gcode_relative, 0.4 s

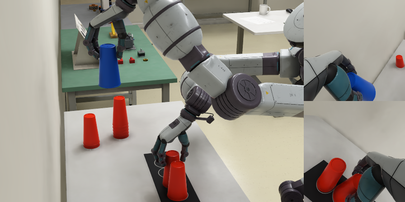R 701 227 114, 1 0 -100, 92 40 1, 59, tips 22 14 153, 30 93 155, 6 94 155. L 909 301 558, 0 0 -100, -99 14 0, 51, tips 21 -20 153, 30 -91 154, 6 -91 154. Base. Camera 657 1653 964, 7 -92 -39, -100 -7 -2

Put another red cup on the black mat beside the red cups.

T1 G91 G1 X0.6 Y-1.0 Z43.3 A0.0 B0.0 C0.0 S92.8
T1 M100 (thumb) -0.7 -12.7 0.1
T1 M100 (index) 0.1 13.8 0.1
T1 M100 (middle) -0.1 14.5 0.1
T2 G91 G1 X0.0 Y0.0 Z0.0 A0.0 B0.0 C0.0 S35.9
